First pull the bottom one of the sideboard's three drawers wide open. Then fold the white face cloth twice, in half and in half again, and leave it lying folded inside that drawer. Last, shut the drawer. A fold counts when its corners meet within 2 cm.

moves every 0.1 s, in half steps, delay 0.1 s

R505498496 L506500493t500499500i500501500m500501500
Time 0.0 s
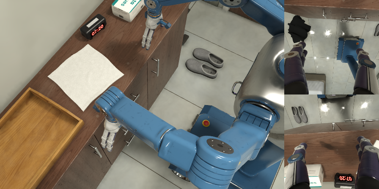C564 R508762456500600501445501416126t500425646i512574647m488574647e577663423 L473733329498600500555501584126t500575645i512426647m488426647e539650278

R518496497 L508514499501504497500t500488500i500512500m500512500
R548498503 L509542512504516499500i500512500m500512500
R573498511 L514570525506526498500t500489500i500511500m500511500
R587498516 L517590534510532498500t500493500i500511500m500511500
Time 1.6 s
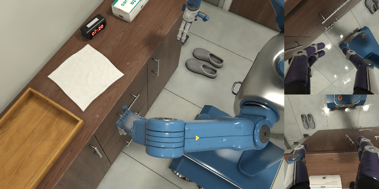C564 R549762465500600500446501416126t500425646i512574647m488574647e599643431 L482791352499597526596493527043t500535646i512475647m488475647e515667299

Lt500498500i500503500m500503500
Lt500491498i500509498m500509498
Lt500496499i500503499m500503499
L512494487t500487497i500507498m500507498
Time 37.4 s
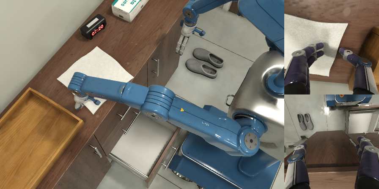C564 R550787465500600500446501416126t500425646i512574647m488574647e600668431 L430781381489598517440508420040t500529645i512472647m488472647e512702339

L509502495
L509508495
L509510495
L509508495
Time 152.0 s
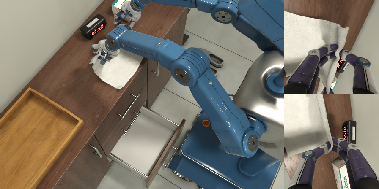C564 R468753464446584502433456560000t500492646i512506647m488505647e577691430 L448759426458587524417452529000t500523643i512507643m488507643e538685361

Lm500499501
R511498494
hold
L506498498
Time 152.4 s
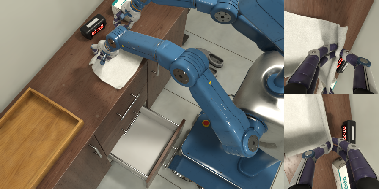C564 R468753465445584502434455560000t500492646i512506647m488505647e577691430 L447760426457587525418451529002t500525644i512506644m488506644e537685361

hold
hold
hold
hold
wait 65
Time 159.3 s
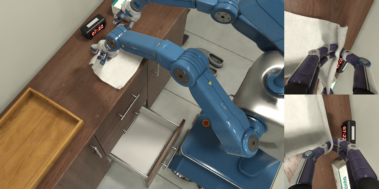C564 R468753465445584502434455560000t500492646i512506648m488505647e577691430 L447760426457587525418451529002t500525644i512506644m488506644e537685361

hold
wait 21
R517502489499500498500 L516502492499500498500
R528508485497498497500 L527504487499500496500
R539510479496496495500 L538506481496502495500
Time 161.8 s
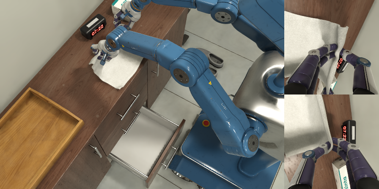C564 R468754464446584502433456560000t500492646i512506648m488505647e578690429 L448760426458587525417452529002t500525644i512506644m488506644e538684361

R543512477495496493500 L542510480495502491500
R542518475495496491500 L542516480495500491500
R540526476495496491500 L540522481495500491500
R537528479495496491500 L536524482494502489500
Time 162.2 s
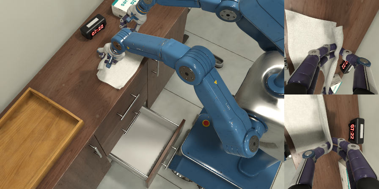C564 R476757461450586498430461560000t500492646i512506648m488505647e580685427 L456763422462590522415457531002t500525644i512506644m488506644e542681361

R533526481495496493500 L533522485494502489500
R528522483495496493500 L529520487495500493500
R521516488496498495500 L522514490496500495500
R514510492 L515508494
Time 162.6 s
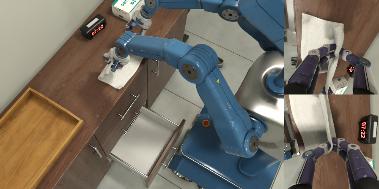C564 R483763457455589494426467559000t500492646i512506648m488505647e582683425 L462769419468593518413464533002t500525644i512506644m488506644e544680362

hold
hold
hold
hold
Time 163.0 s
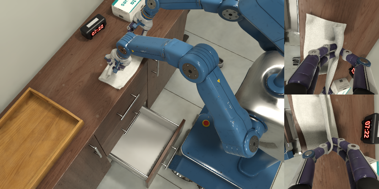C564 R483764457456589493426468559000t500492646i512506648m488505647e582683425 L463769419469594517412465533002t500525644i512506644m488506644e544680362

hold
hold
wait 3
R514508491496500501500 L512506493
R522518485494500502500 L521514488499500498500
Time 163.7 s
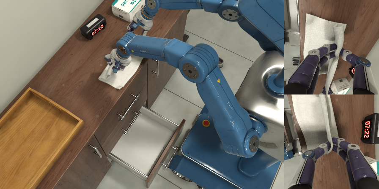C564 R483764457456589493426468559000t500492646i512506648m488505647e582683425 L463769419469594517412465533002t500525644i512506644m488506644e544680362

R528526483495498504500 L527520486
R530530482495498504500 L527524486499502496500
R526534484494500502500 L523526487497502497500
R522536485 L521528488497500497500
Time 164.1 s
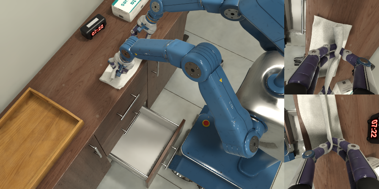C564 R488770454454588490427469560000t500492646i512506648m488505647e583681424 L467774416471594517412467534002t500525644i512506644m488506644e546679362

R519532488498498501500 L518526491499500496500
R515524490 L515520494499500496500
R510514492 L509510496
hold
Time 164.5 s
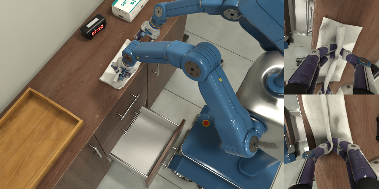C564 R491777453453588488427469561000t500492646i512506648m488505647e583682424 L470780414473595515411470534002t500525644i512506644m488506644e546680363

hold
L506496498
hold
hold
hold
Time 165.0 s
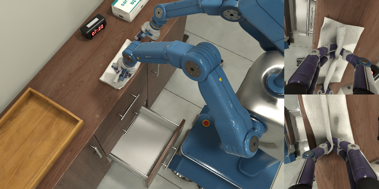C564 R491778453454588488427469561000t500492646i512506648m488505647e582682424 L471780414473595514411470534002t500525644i512506644m488506644e546680363

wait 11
R507498495t500513493i500489494m500489494 Li500496501m500496501
R509496495t500500497i500502498m500503498 Lt500502501i500483503m500483503
R510496492t500485499i500516499m500517499 L506496498t500504501i500472503m500471503
R512496491t500481500i500519500m500519500 L506494498t500505501i500471501m500476501
R514496491t500482501i500518500m500519500 L506494498m500479500
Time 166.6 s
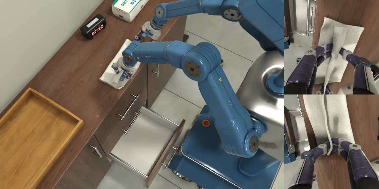C564 R492778452453588488427469561003t500489644i512510646m488509646e583681424 L471780414473595514411470534018t500527645i512492647m488492647e546680363

R515494490t500491500i500509500m500510500 L506494498i500489499
R516490492t500497500 L506492498i500495500m500493500
R518486495 L506486500
R516476498t500501500 L506476500
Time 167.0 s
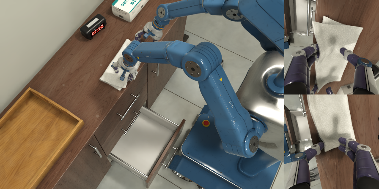C564 R494777451453588488427469561037t500472645i512526647m488526646e584679422 L471779414473595514411470534041t500530646i512472646m488472647e546679363

R511464502 L506464498
R510456505 L506454498
R511450507 L506450498
R508466503 L504464499
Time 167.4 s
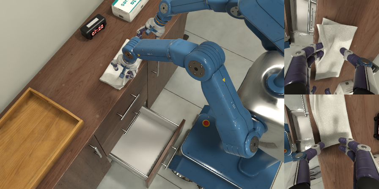C564 R496770453453588488427469561036t500473645i512526647m488526646e588676422 L471772414473595515411470534042t500530646i512471647m488471647e549677362

hold
hold
R502500495
hold
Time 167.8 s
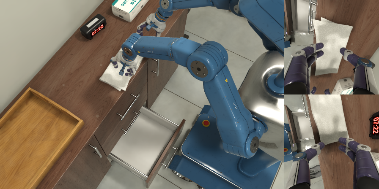C564 R497766454453588488427469561036t500473645i512526647m488526646e589674422 L471768414473595515411470534042t500530646i512471647m488471647e550675360

hold
hold
hold
hold
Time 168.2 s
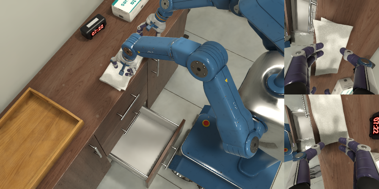C564 R497766453453588488427469561036t500473645i512526647m488526646e589674422 L471768414473595515411470534042t500530646i512471647m488471647e550675361

hold
L503500497503480497500t500512500i500488500m500488500
L500500494508458493500t500513500i500486500m500486500
L495502491511440489500
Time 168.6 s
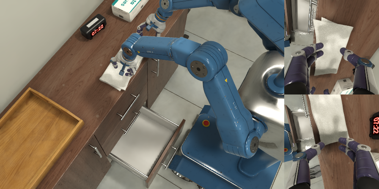C564 R497766453453588488427469561036t500473645i512526647m488526646e589674422 L471768414473595514409470529046t500533646i512469647m488469647e549675361

L491504488511430489500
L491506488513426489500t500502500m500498500
L491506488513422489500
L491506486513420489500
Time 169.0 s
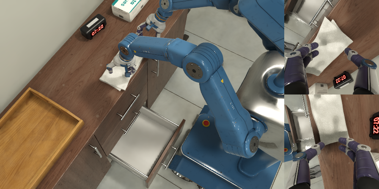C564 R497766453453588488427469561036t500473645i512526647m488526646e589674422 L468769412475596509405478479068t500543646i512458647m488458647e546677360

L491504488513420489500
L491504488513420489500
L491504486513420489500
L491506486511420489500
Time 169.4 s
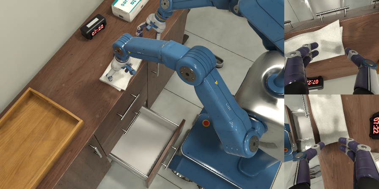C564 R497766453453588488427469561036t500473645i512526647m488526646e589674422 L466771409480598505434490426069t500543646i512458647m488457647e541680360

L491506486511418489500
L491506488511418489500
L491506488511422489500
L492506486511420489500
